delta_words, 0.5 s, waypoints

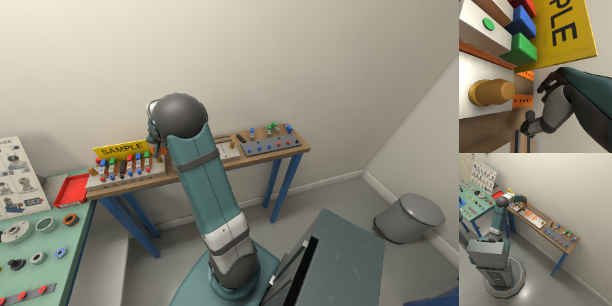R -325 577 640, 19 90 39, -90 -1 44, 28, tips 16 17 107, 16 76 108, 6 44 74. Base. Head -53 44. Camera 600, 0 69 72, 100 0 0

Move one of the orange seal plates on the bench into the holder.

R right 1 down 24 tipaway 0 open 1t500500500i500500500m500500499 B500500500
